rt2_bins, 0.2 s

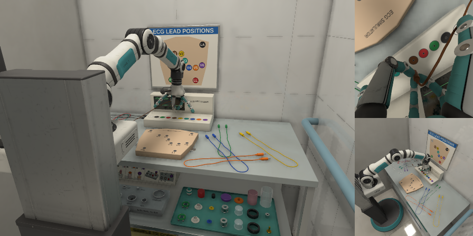R 754 -96 112, 0 9 -100, 100 -1 0, 15, tips 0 -11 130, 111 -36 129, 7 12 132, -12 17 142, -111 -36 130. Base. Camera -581 -437 570, 91 22 -35, 23 -97 -3

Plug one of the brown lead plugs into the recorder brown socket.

0 127 127 118 129 129 128 255 128 128 128 128 128 128 128 128 128 128 128 128 128 128 128 128 128 128
